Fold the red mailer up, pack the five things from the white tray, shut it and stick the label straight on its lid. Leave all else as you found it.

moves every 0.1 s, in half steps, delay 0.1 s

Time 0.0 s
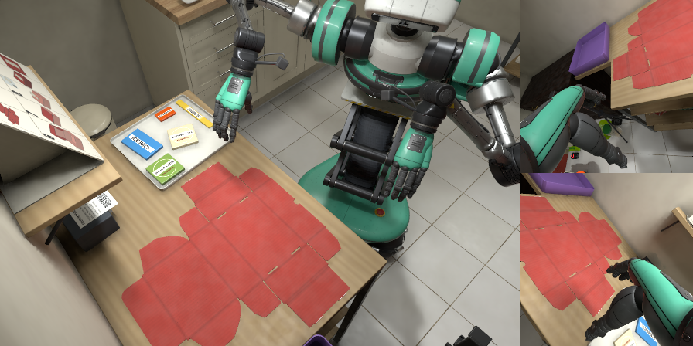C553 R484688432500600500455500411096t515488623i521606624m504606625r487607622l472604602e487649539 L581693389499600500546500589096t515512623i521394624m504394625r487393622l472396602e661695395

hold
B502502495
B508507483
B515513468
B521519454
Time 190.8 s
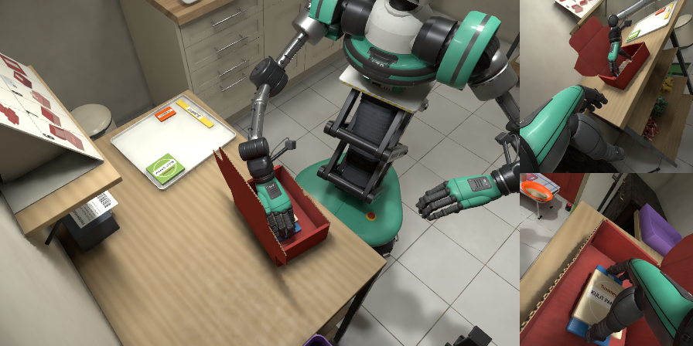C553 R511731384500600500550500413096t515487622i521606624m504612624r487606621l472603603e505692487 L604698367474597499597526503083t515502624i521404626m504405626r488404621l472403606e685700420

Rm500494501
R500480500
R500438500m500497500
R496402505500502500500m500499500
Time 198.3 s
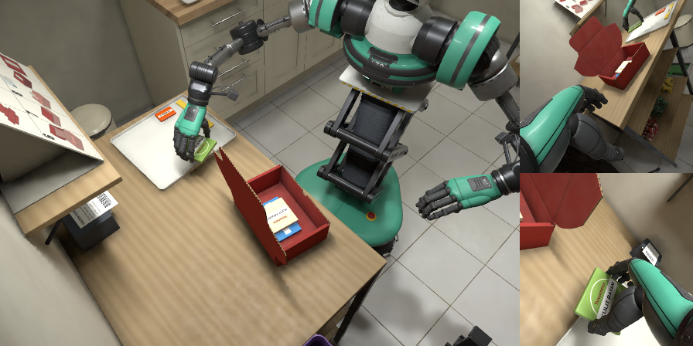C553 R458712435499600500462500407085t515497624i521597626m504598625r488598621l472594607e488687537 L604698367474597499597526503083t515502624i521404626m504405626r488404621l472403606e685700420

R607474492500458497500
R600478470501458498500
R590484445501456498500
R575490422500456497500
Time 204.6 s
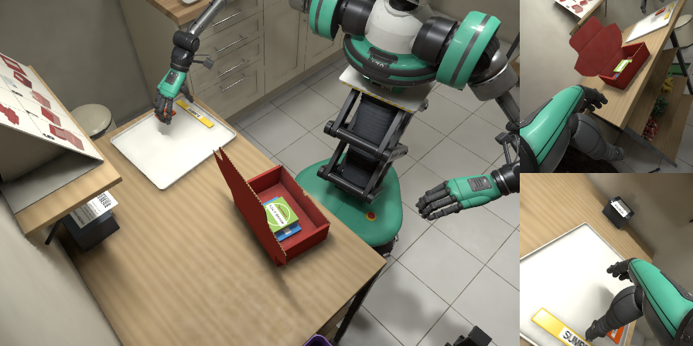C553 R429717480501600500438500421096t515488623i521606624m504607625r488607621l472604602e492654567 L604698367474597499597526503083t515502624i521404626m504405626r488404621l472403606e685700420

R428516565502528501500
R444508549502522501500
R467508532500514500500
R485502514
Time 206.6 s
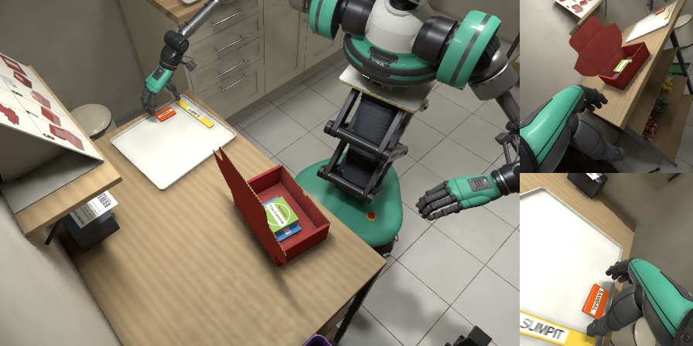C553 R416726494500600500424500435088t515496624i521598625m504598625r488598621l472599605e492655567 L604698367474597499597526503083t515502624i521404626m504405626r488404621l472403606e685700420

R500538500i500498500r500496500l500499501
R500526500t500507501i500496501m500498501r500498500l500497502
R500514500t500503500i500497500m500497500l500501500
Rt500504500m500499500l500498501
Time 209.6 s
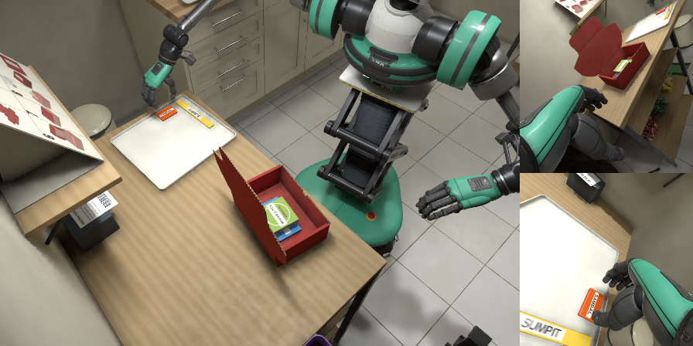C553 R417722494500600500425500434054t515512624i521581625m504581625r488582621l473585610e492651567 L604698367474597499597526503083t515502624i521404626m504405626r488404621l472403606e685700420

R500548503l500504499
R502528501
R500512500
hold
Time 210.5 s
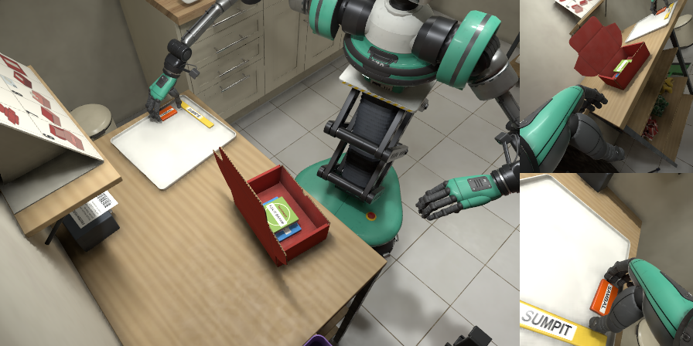C553 R417734495500600500425500433071t515504624i521590625m504590625r488590621l473591608e492659567 L604698367474597499597526503083t515502624i521404626m504405626r488404621l472403606e685700420

Rt500505500i500495500m500495500r500495500l500497500
Rt500504500i500499500m500499500r500495500l500496500
Rt500507500i500496500m500498500
hold
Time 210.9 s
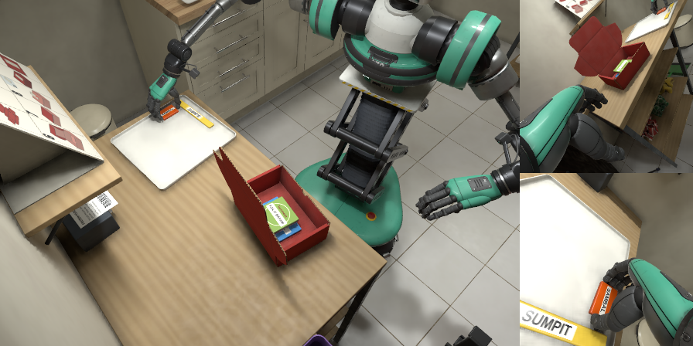C553 R417734495500600500425500433060t515508624i521583625m504583626r488581622l473582609e492659567 L604698367474597499597526503083t515502624i521404626m504405626r488404621l472403606e685700420

Rt500508500i500495500m500497500r500498500l500498500
R500500500m500496500r500498500l500498500
R500498500t500507500i500495500r500498500l500497500
R502486501t500507499i500495499m500496499r500497500l500496500
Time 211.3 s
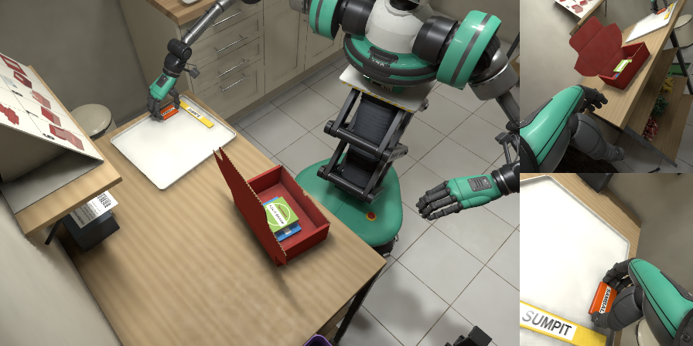C553 R417733495500600500425500433052t515514624i521579626m504581626r488577622l473579609e492658567 L604698367474597499597526503083t515502624i521404626m504405626r488404621l472403606e685700420

R502468501t500507499i500495499m500495499r500501500l500501500
R501446498t500497500i500503500m500501500r500505500l500505500
R501432498
R501444498
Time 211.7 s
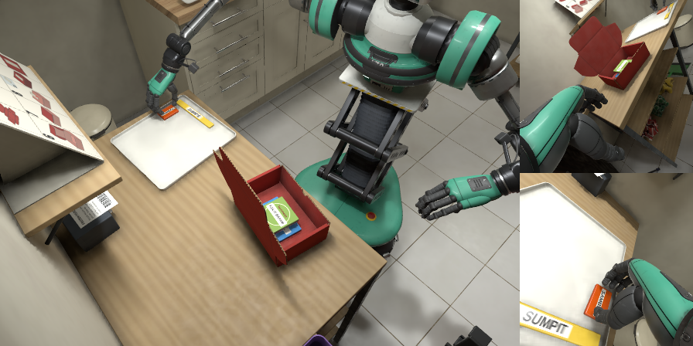C553 R417725495500600500425500434046t515517624i521577625m504578625r488579622l473581609e493649567 L604698367474597499597526503083t515502624i521404626m504405626r488404621l472403606e685700420

R500474500
Rt500499500i500501500
hold
R500498500
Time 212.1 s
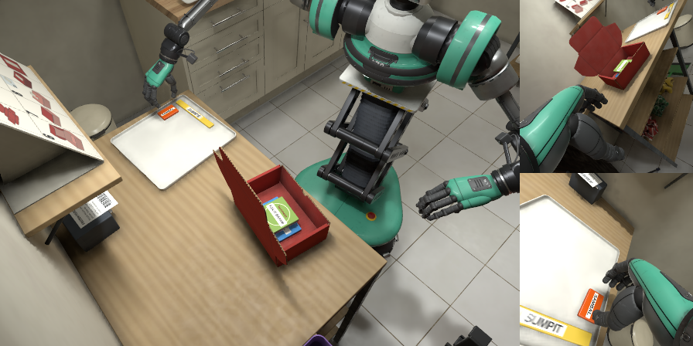C553 R417720495500600500425500434051t515514624i521580625m504580625r488581622l473582609e493647567 L604698367474597499597526503083t515502624i521404626m504405626r488404621l472403606e685700420

R503516503500498500500t500495500i500505500m500505500r500505500l500504500
R508550507t500489500i500510500m500511500r500510500l500507500
R506566508500498500500t500489500i500510500m500510500r500510500l500507500
R502556504t500493500
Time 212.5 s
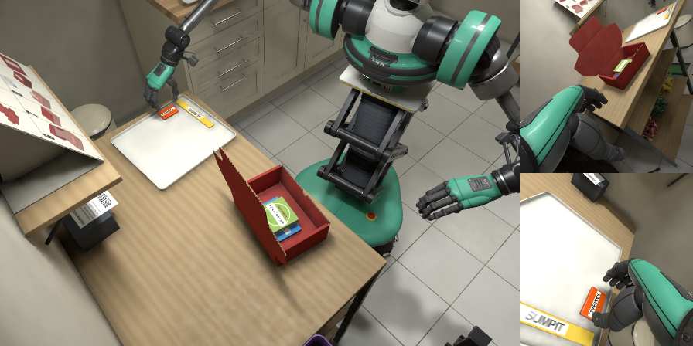C553 R418725495500600500426500433061t515509624i521585625m504585625r488586622l473587609e493649567 L604698367474597499597526503083t515502624i521404626m504405626r488404621l472403606e685700420

R500538503l500503499
R502520501l500503499
R500508500
hold
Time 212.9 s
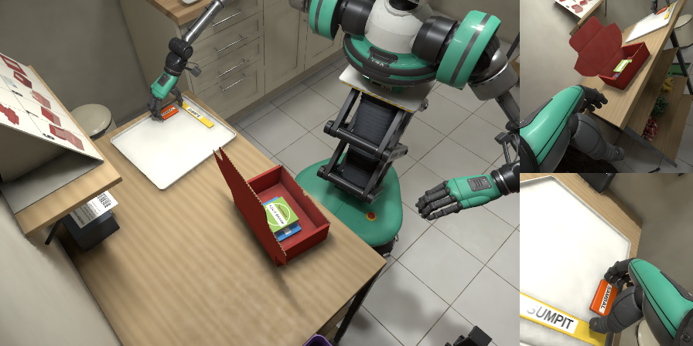C553 R418734496500600500426500432074t515502624i521591625m504591625r488592622l473592608e492654567 L604698367474597499597526503083t515502624i521404626m504405626r488404621l472403606e685700420

hold
Rt501501500
hold
Rt501507500i500494500m500494500r500494500l500495502
Rt500512500i500489500m500489500r500489500l500489502
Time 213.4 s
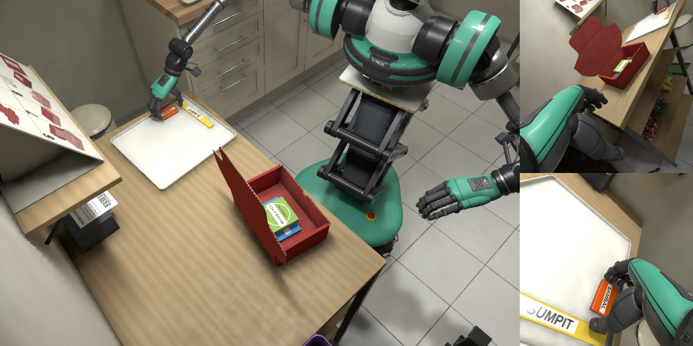C553 R418734496500600500426500432075t515502624i521591625m504591625r488592622l473593608e492655567 L604698367474597499597526503083t515502624i521404626m504405626r488404621l472403606e685700420

Rt501507501i500497500m500499500r500494500l500494501
Rt501514500i500495500m500498500r500495500l500495500
Rt501519498i500492499m500496499
R500504500t501519498
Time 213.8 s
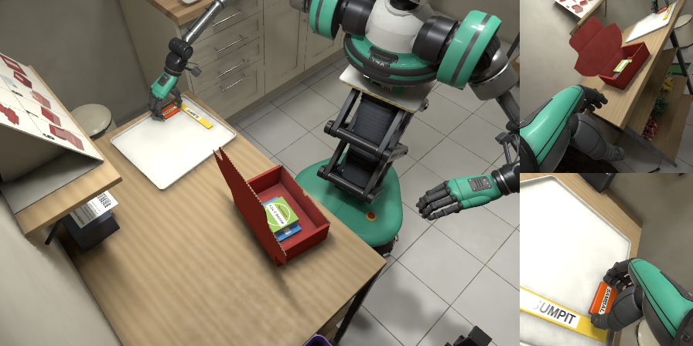C553 R419733496500600500426501432052t515515624i521581625m504583625r488582622l473583609e492655567 L604698367474597499597526503083t515502624i521404626m504405626r488404621l472403606e685700420

Rt501514498i500492499m500494499
Rt501509499i500495500m500495500r500494500l500494500
Rt500505499i500496500m500496500
Rt500503500i500498500m500497500
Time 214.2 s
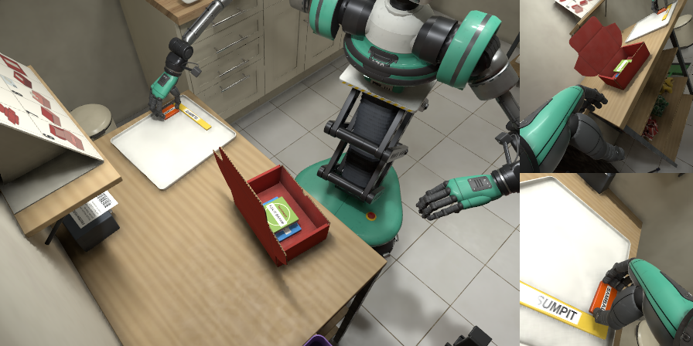C553 R418733496500600500426500432048t515517624i521579625m504582625r488578622l473579610e492655567 L604698367474597499597526503083t515502624i521404626m504405626r488404621l472403606e685700420

R502502501t500501500i500499500
R502500501t500501500m500498500
R502488501t500499500i500501500
R500466500m500499500
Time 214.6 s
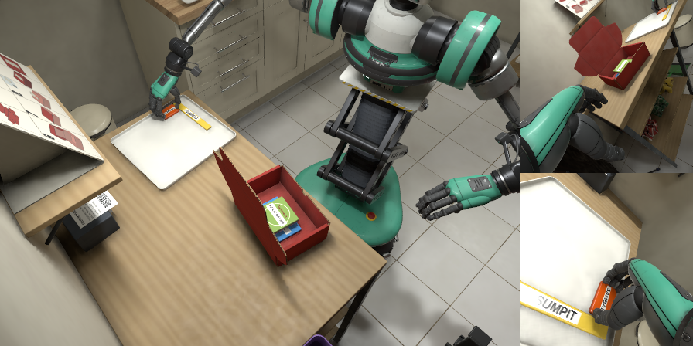C553 R419733496500600500426500432049t515517624i521579625m504581625r488576622l473577610e492653567 L604698367474597499597526503083t515502624i521404626m504405626r488404621l472403606e685700420

R500444500t500499500
R501432498t500497500i500501500r500505500l500506500
R501444498
R500472500
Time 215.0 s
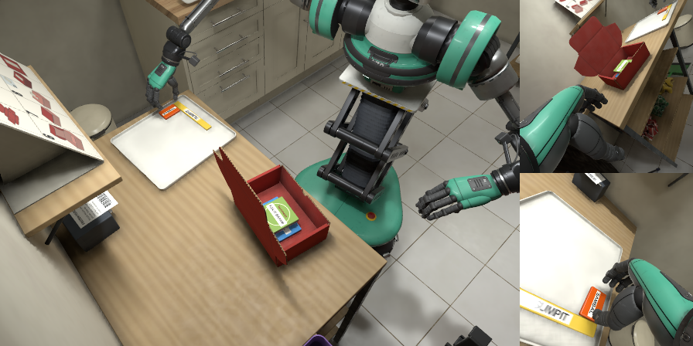C553 R418721496500600500426500433051t515515624i521580625m504580625r488578622l473581610e493646567 L604698367474597499597526503083t515502624i521404626m504405626r488404621l472403606e685700420

hold
hold
hold
R505532504t500494500i500506500m500505500r500506500l500505500
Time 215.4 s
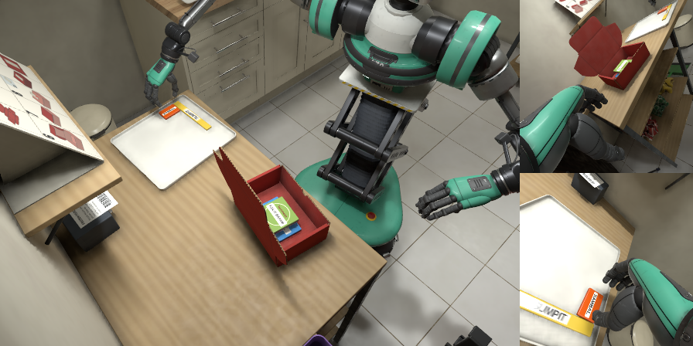C553 R418720496500600500426500432052t515514624i521580625m504580625r488580622l473583610e494644568 L604698367474597499597526503083t515502624i521404626m504405626r488404621l472403606e685700420

R509562505500498500500t500489500i500511500m500511500r500511500l500507499
R505566504t500489500i500511500m500511500r500511500l500507499
R500550503l500505498
R500530500
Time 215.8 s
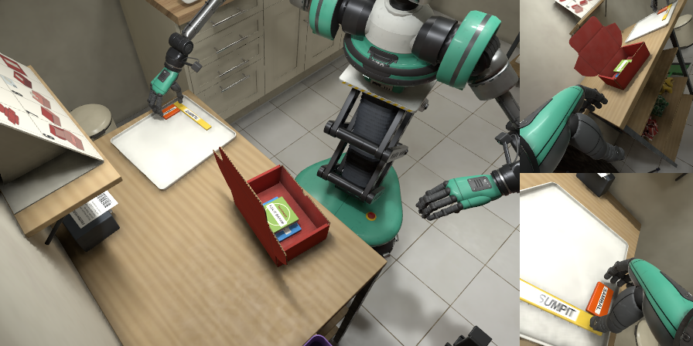C553 R419731496500600500427500432073t515503624i521591625m504591625r488591622l473591608e493649567 L604698367474597499597526503083t515502624i521404626m504405626r488404621l472403606e685700420

R500514500l500502499
Rl499502500
hold
hold
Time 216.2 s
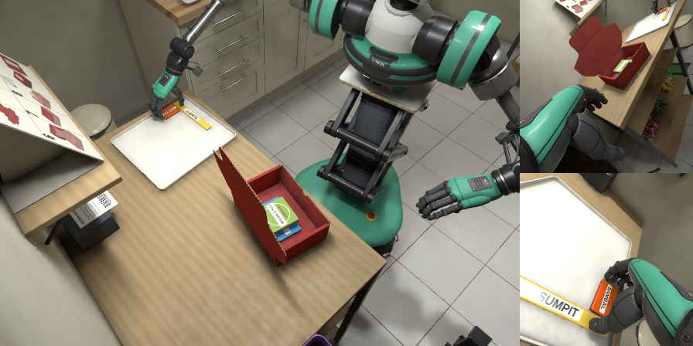C553 R420734496500600500427500432076t515501624i521592625m504592625r488593622l472594607e492653567 L604698367474597499597526503083t515502624i521404626m504405626r488404621l472403606e685700420

Rt500504500i500496500m500497500r500498500l500492502
Rt500510500i500490500m500491500r500492500l501490502
Rt500503500i500498500m500499500r500493500l500496501
Rt501508500i500497500m500499500r500494500l500498500
Rt501507500i500497500r500497500
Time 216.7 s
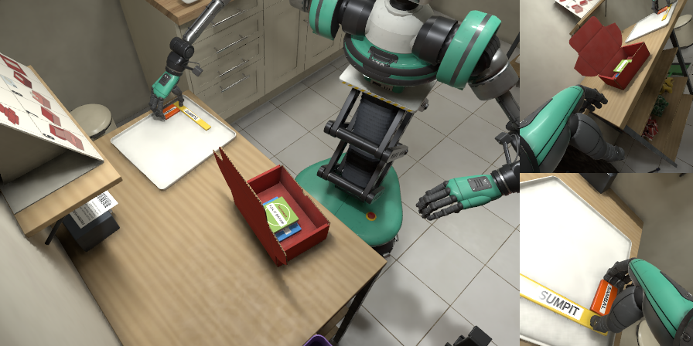C553 R420733496500600500427500432067t515506624i521587625m504588625r488586622l472587609e492653567 L604698367474597499597526503083t515502624i521404626m504405626r488404621l472403606e685700420

Rt501509500i500495500m500497500r500497500l500497500
Rt500508500i500495500m500496500r500496500l500497500
Rt500508500i500494500m500496500r500497500l500498500
Rm500496500
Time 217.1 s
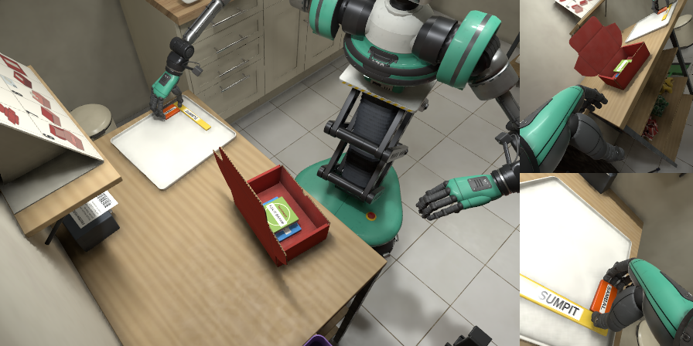C553 R419733496500600500427500432057t515513624i521584625m504586625r488581622l473583609e492653567 L604698367474597499597526503083t515502624i521404626m504405626r488404621l472403606e685700420

Rt500507500i500494500m500495500
Rt500507500i500494500m500495500
Rm500495500
Rt500503500r500494500l500495500
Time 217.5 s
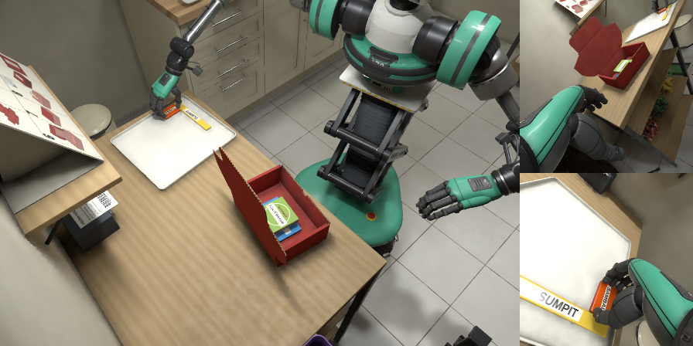C553 R419733496500600500427500432048t515518624i521579625m504583625r488581622l473582609e493652567 L604698367474597499597526503083t515502624i521404626m504405626r488404621l472403606e685700420

R502504501t500501500i500498500m500497500
R502500501t500500499m500498500
R502486501t500499500i500499500
R502468501e501462496
